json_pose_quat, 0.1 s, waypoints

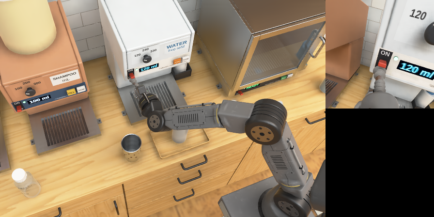R 625 363 300, 99 17 0, 15 -87 47, 40. Base. Camera -71 570 1319, 46 -22 -86, -37 -93 4
{"arm": {"position": [0.625, 0.363, 0.300], "rotation": [0.112, 0.670, 0.229, 0.698], "gripper": 0.040}, "base": [0.000, 0.000, 0.000]}

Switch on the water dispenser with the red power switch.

{"arm": {"position": [0.581, 0.356, 0.299], "rotation": [0.113, 0.670, 0.228, 0.697]}, "base": [0.000, -0.001, 0.000]}
